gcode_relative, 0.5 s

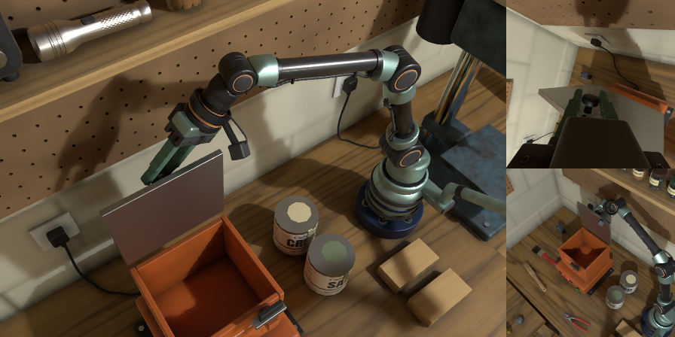R 550 -132 448, 63 -15 -76, -77 -21 -60, 27. Camera 671 335 1065, -34 -50 -80, -82 57 0

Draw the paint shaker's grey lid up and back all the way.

G91 G1 X0.0 Y-37.4 Z-6.0 A-0.5 B-1.8 C-3.2 S23.7
